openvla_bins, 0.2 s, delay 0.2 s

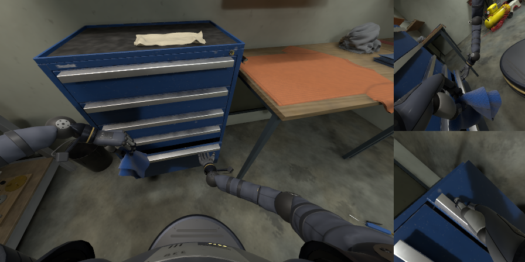R 53 98 810, -21 -90 39, 0 39 92, 0, tips 64 96 80, 23 83 106, 4 85 111, -14 79 106, -32 100 105. L -293 95 558, 15 63 76, -96 26 -3, 8, tips 16 -36 124, 22 -59 126, 4 -59 125, -13 -52 122, -28 -53 109. Base. Head 0 49. Camera 1119, 0 -66 -75

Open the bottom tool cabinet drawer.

130 138 119 128 128 128 0 128 128 128 128 128 128 128 128 128 128 128 128 127 127 128 128 128 128 128 128 128 0 128 128 128 128 128 128 128 128 128 128 128 128 128 128 128 128 128 128 128 128
